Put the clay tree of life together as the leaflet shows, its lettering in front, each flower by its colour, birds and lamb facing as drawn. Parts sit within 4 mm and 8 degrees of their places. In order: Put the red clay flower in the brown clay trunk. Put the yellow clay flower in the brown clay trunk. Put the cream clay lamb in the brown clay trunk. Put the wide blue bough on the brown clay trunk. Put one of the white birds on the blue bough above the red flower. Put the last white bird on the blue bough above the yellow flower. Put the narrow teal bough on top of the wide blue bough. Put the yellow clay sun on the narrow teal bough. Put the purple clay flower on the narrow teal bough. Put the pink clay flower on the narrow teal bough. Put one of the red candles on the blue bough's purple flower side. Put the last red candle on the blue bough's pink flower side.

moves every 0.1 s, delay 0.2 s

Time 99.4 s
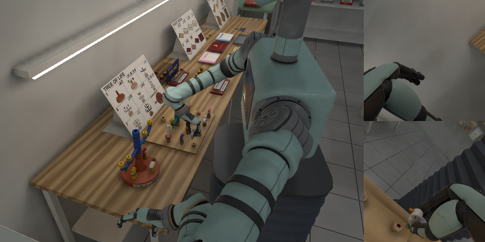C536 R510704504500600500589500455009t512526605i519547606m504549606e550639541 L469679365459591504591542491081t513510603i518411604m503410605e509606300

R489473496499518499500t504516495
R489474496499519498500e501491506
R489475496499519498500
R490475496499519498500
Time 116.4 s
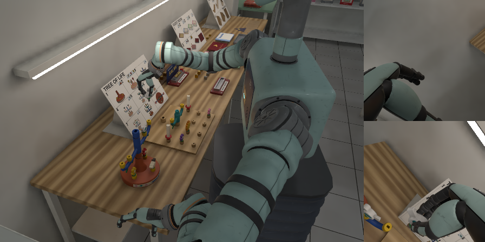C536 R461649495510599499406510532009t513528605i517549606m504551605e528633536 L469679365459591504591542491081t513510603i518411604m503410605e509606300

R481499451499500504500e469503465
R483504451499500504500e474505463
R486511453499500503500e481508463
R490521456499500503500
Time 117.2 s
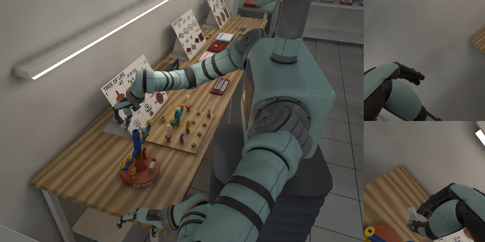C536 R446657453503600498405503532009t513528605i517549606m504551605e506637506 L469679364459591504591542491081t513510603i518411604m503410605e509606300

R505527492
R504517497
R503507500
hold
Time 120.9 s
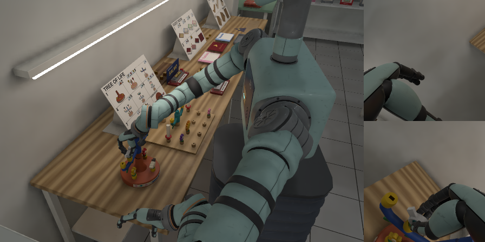C536 R448682445501600498405502530011t513528605i518550606m504551605e510644503 L469679365459591504591542491081t513510603i518411604m503410605e509606300

Rt500498500i500503500m500503500
Rt500492500i500509500m500508500
Rt500487500i500513499m500513500
Rt500488500i500512499m500512500
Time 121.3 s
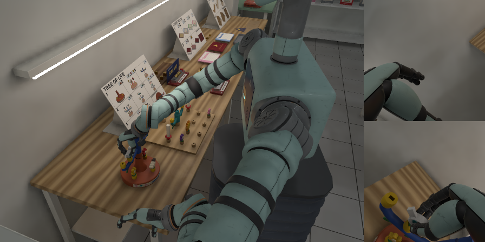C536 R448682445501600498405502530015t513526605i518553606m504554605e510644503 L469679365459591504591542491081t513510603i518411604m503410605e509606300

Rm500506500
Rm500502500
hold
hold
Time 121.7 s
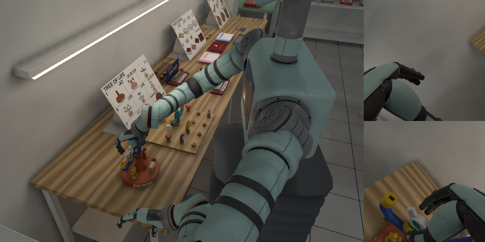C536 R448682445501600498405502530041t513513605i518566605m504567605e510644503 L469679365459591504591542491081t513510603i518411604m503410605e509606300

hold
R501497501
R501493501
R501489501
R501485501
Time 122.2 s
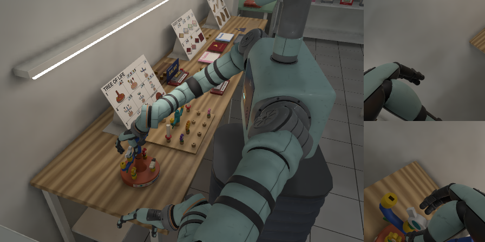C536 R448682445501600498405502530042t513512605i518567605m504567605e510644503 L469679365459591504591542491081t513510603i518411604m503410605e509606300

R502480505
R503474513e498494510
R505469523500500499500e500491518
R507465532e503491524
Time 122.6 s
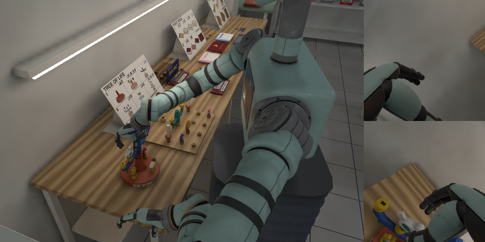C536 R448675447501600498405502530042t513512605i518567605m504567605e510643503 L469679365459591504591542491081t513510603i518411604m503410605e509606300

R510466539499500499500e508490530
R513471544498500498500
R516478548498499497500
R518486550498499497500
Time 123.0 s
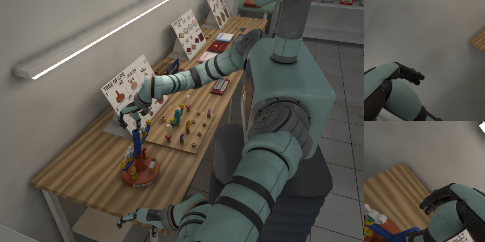C536 R451661461502600497405503530042t513512605i518567605m504567605e511639514 L469679365459591504591542491081t513510603i518411604m503410605e509606300

R519494551
R520500551499500498500
R521504550499500498500
R521508549
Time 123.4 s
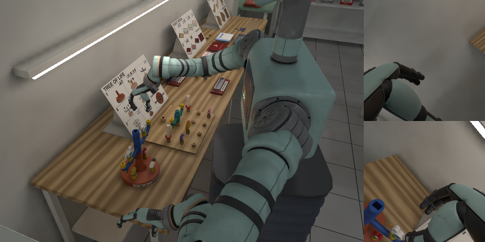C536 R459656483505600494404507529042t513512605i518567605m504567605e523635531 L469679365459591504591542491081t513510603i518411604m503410605e509606300

R522512547e547496521
R523516545502501501500
R523520543502502501500
R523523541502502501500
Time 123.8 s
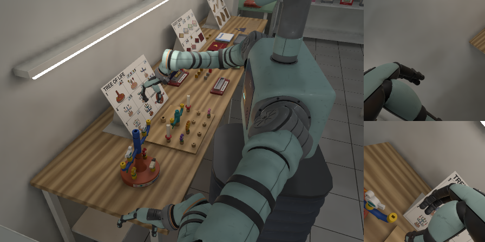C536 R468661504506600493405508529042t513512605i518567605m504567605e543632544 L469679365459591504591542491081t513510603i518411604m503410605e509606300

R523526540503502502500
R523527539503502502500
R524528537503502502500
R524529536503502502500
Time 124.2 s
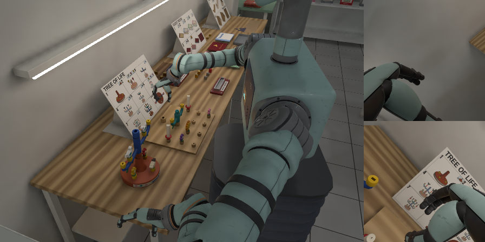C536 R477672523504600496405505531042t513512605i518567605m504567605e563630548 L469679365459591504591542491081t513510603i518411604m503410605e509606300

R523529534502502502500
R521527530
R517522525501501501500
R513517518
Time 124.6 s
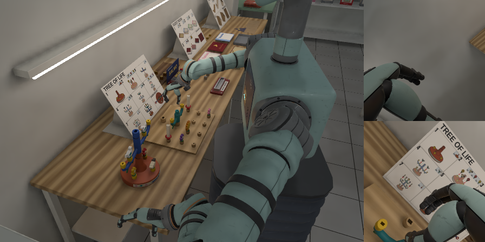C536 R487685539501600499406501534042t513512605i518567605m504567605e578628548 L469679365459591504590542491081t513510603i518411604m503410605e509606300

R508510511
R503503504
hold
hold
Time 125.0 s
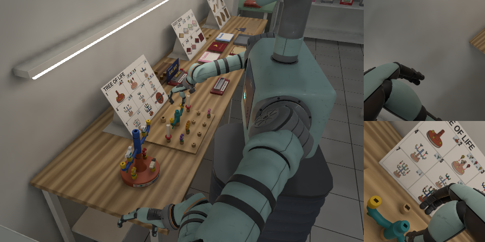C536 R491692546500600499406500534042t513512605i518567605m504567605e584628547 L469679365459591504590542491081t513510603i518411604m503410605e509606300

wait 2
R500499499
R500499498
hold
R500498499
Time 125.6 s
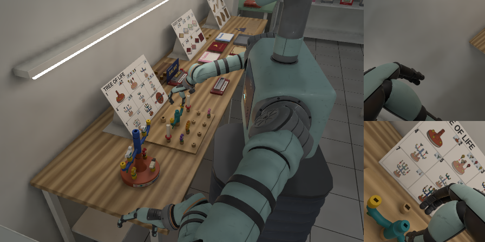C536 R491692546500600500406500534042t513512605i518567605m504567605e584628547 L469679365459591504590542491081t513510603i518411604m503410605e509606300

hold
hold
R501508500
R501519500
R500527499
